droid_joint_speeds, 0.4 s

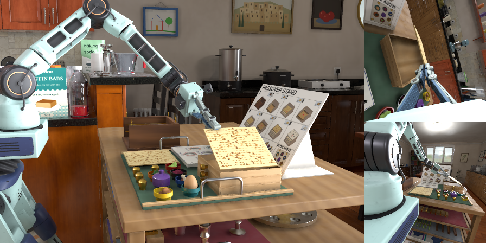R joints -24 45 -29 99 -67 44 47, 624 -210 166, 29 -84 -46, 2 -47 88, 3. Torso joints 377. Base. Camera 277 -1269 376, 22 96 -17, 97 -23 1

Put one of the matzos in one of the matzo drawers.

[0.05, 0.08, 0.06, 0.02, 0.03, -0.15, 0.11, 0.88, 0.000, 0.000, 0.000, 0.000]
